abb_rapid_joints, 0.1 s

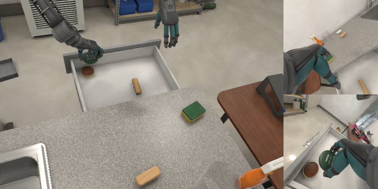R joints -20 69 -27 105 -79 46 86, 246 -328 156, -3 1 -100, 0 100 1, 74, tips 14 4 124, 24 93 126, 7 93 125, -10 43 55. L joints 37 3 -59 109 1 -106 59, 454 -72 419, 0 0 -100, -100 0 0, 96, tips 15 12 123, 21 -106 124, 4 -106 125, -13 -107 122. Torso joints 592. Base. Camera 1099 -484 1017, -52 30 -80, 35 93 12
T_ROB_R: MoveAbsJ [-20.4,69.3,-27.2,104.8,-79.2,45.6,86.3], vmax, fine, tool0;
T_ROB_R: g_MoveTo 74.2;
T_ROB_R: Set_thumb [14.1,3.6,124.4];
T_ROB_R: Set_index [23.6,92.9,125.6];
T_ROB_R: Set_middle [6.6,92.7,125.0];
T_ROB_R: Set_ring [-9.9,43.4,55.3];
T_ROB_L: MoveAbsJ [36.6,3.2,-58.7,108.7,1.4,-105.8,59.2], vmax, fine, tool0;
T_ROB_L: g_MoveTo 96.0;
T_ROB_L: Set_thumb [15.0,12.0,123.1];
T_ROB_L: Set_index [21.1,-105.6,124.2];
T_ROB_L: Set_middle [4.0,-106.2,125.3];
T_ROB_L: Set_ring [-12.6,-106.9,121.5];
Set_torso [591.7];
Set_base [0.0,0.0,0.0];

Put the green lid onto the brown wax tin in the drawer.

T_ROB_R: MoveAbsJ [-21.7,67.4,-27.8,101.1,-78.0,45.2,81.6], vmax, fine, tool0;
T_ROB_R: g_MoveTo 59.4;
T_ROB_R: Set_thumb [14.2,17.5,124.4];
T_ROB_R: Set_index [22.8,85.7,125.8];
T_ROB_R: Set_middle [6.3,84.7,124.6];
Set_base [0.2,0.0,0.0];
